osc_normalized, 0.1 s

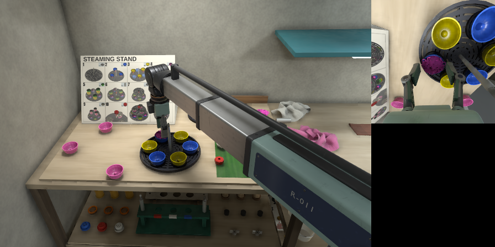R 713 -473 870, 0 0 -100, -67 74 0, 60. Base. Camera 272 268 1456, 35 -76 -55, -91 -40 -3

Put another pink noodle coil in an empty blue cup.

[-0.110, -0.060, 0.036, 0.000, 0.000, -0.007, -0.33, 0.000, 0.000, 0.000]
